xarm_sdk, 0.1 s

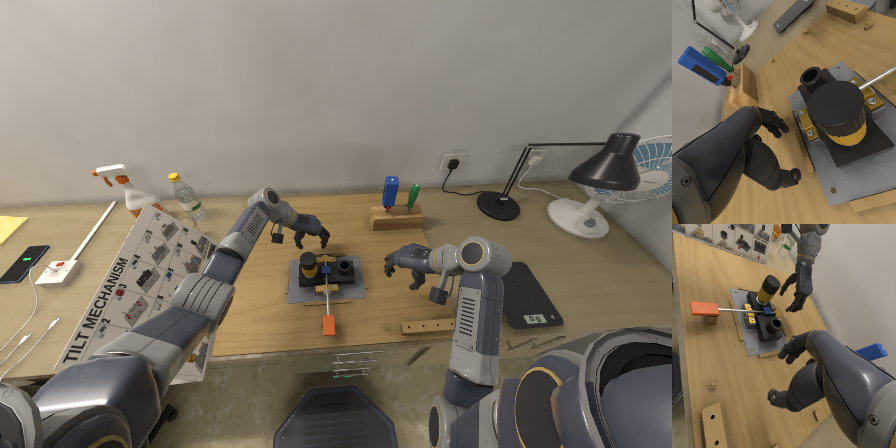R 398 -203 174, 0 0 -100, 71 70 0, 50, tips 15 14 125, 24 79 125, 6 80 126, -10 40 66, -21 39 60. L 589 41 82, 0 0 -100, -9 100 0, 58, tips 15 -10 124, 24 -84 126, 6 -84 125, -10 -40 66, -21 -39 59. Base. Head -4 50. Camera 111 -6 759, 64 -5 -77, -7 -100 0
right.set_servo_cartesian([397.8, -203.1, 173.8, 179.9, 0.0, 134.8])
right.set_gripper_position(442)
right.move_thumb(15.3, 14.3, 124.5)
right.move_index(23.9, 78.9, 125.4)
right.move_middle(6.0, 79.6, 125.7)
right.move_ring(-9.7, 40.1, 66.2)
right.move_little(-21.0, 39.3, 59.8)
left.set_servo_cartesian([589.5, 40.9, 81.5, 179.9, 0.0, -175.1])
left.set_gripper_position(518)
left.move_thumb(14.7, -10.2, 124.0)
left.move_index(24.0, -83.9, 125.7)
left.move_middle(6.2, -83.6, 125.2)
left.move_ring(-9.9, -40.2, 66.1)
left.move_little(-21.4, -39.4, 59.3)
base.move(0.0, 0.0, 0.0)
head.move(-4.2, 49.9)

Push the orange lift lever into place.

right.set_servo_cartesian([398.0, -202.7, 173.8, 180.0, 0.2, 134.9])
right.move_thumb(15.2, 13.8, 124.6)
right.move_index(23.9, 79.1, 125.5)
right.move_ring(-9.7, 40.2, 66.1)
right.move_little(-21.6, 39.6, 59.4)
left.set_servo_cartesian([588.6, 41.0, 79.1, 179.9, 0.0, -175.1])
left.set_gripper_position(519)
left.move_thumb(14.6, -9.7, 124.2)
left.move_index(24.0, -84.3, 125.3)
left.move_middle(6.1, -83.9, 125.2)
left.move_ring(-9.9, -40.4, 65.4)
left.move_little(-21.2, -39.4, 59.3)
